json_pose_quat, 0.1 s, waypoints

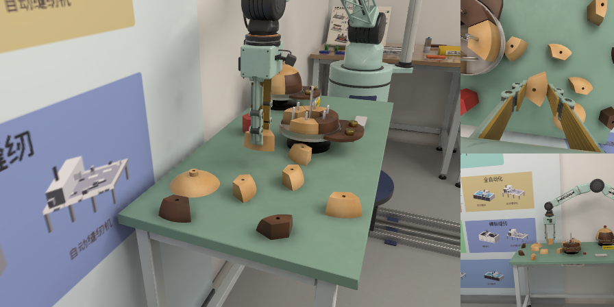R 936 -441 109, 2 -1 -100, 97 -25 2, 52. Base. Camera 1923 -397 512, -90 -12 -43, -12 99 -2
{"arm": {"position": [0.936, -0.441, 0.109], "rotation": [0.011, 0.792, 0.611, 0.005], "gripper": 0.052}, "base": [0.000, 0.000, 0.000]}

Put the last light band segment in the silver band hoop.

{"arm": {"position": [0.886, -0.414, 0.147], "rotation": [0.000, 0.887, 0.462, 0.000], "gripper": 0.043}, "base": [0.000, 0.001, 0.000]}
